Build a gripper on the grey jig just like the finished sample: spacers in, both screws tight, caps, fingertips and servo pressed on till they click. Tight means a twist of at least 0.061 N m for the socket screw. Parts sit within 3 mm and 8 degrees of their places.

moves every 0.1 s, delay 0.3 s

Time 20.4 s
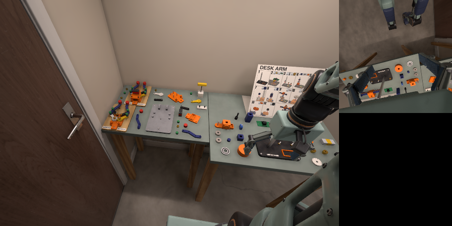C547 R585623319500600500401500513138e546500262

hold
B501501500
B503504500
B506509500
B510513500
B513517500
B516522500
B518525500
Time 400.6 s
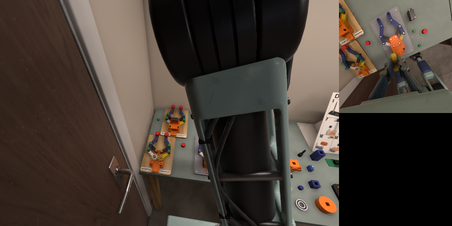C547 R543644336500600499595500469014e512510285

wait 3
R500499500
R500498500
R500497500
R500496500e496501498
hold
R500499500
hold
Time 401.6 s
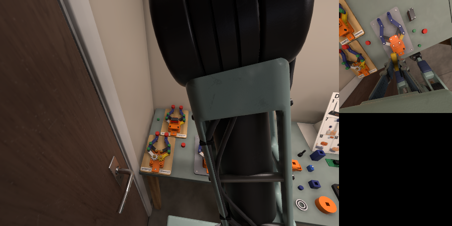C547 R543643336500600499595500469014e512509284

hold
R500500500500490500500e499500500
R500500500500472500500
R500500500500459500500
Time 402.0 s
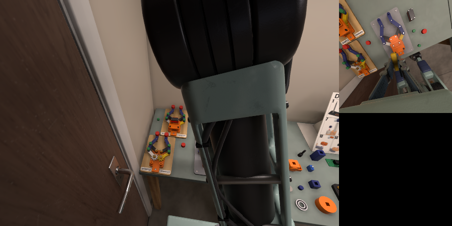C547 R543643336500600499595500469014e511510284

R500500500500455500500
R500500500500455500500
R500500500500456500500
R500500500500455500500
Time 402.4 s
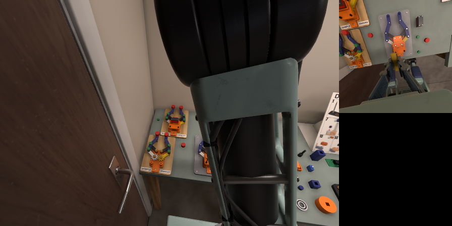C547 R543643336500600499600500505014e514509284

R500500500500455500500
R500499500500455501500
R500500499500455501500
R500500500500455500500
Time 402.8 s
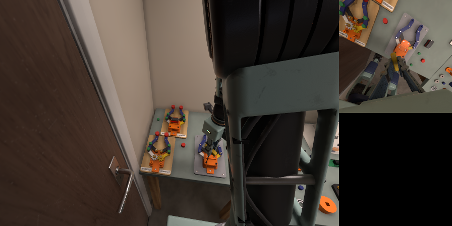C547 R543643336501600499574500567014e520506283

R500500501500456500500
R500500500500455500500
R500500500500455500500
R500499500500456500500
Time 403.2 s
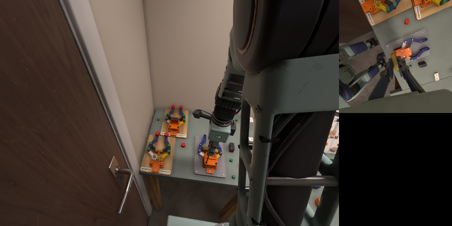C547 R543643336501600500515500599014e526505282

R500499500500455500500
R500500500500456500500
R500500500500456500500
R499500500500456500500
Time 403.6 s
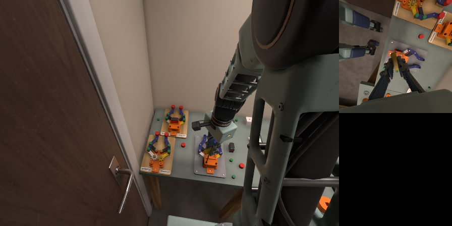C547 R543643336501600500449500586014e530504282

R500500500500455500500
R500500500500455500500
R500500501499455500500
R500500501499455500500
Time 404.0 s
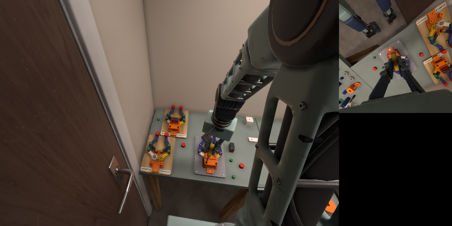C547 R543643336500600501406500535014e533504281

R500500500500455500500
R500500499500455500500
R500500499500455500500
R500500500500455500500
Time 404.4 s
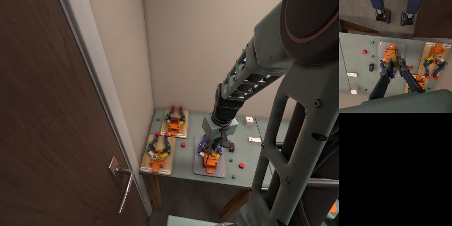C547 R543643336500600500403500476014e536504281

R500500500500456500500
R500500500500465500500
R500500500500482500500
hold
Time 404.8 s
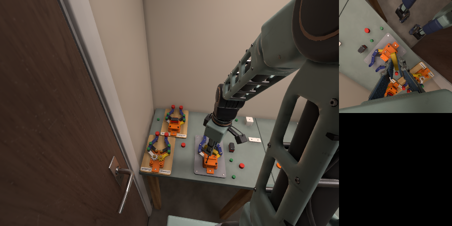C547 R543643336500600500446500416014e539504281

hold
hold
hold
hold
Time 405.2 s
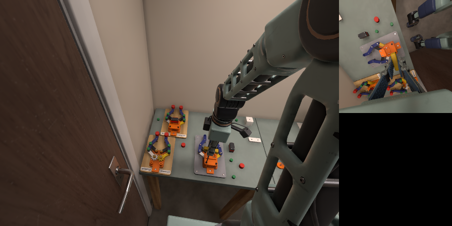C547 R543643336500600500476500403014e540504281

R500501500
R500502500
R500503500
hold
R500502500
R500502500
R499502500
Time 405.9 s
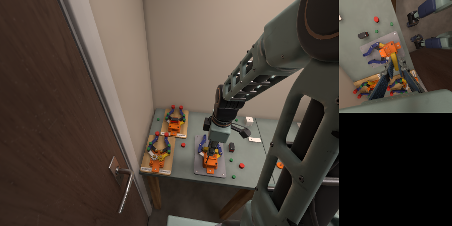C547 R543643336500600500476500403014e540504282

R500502500
R500502500
R500502501
R500502501
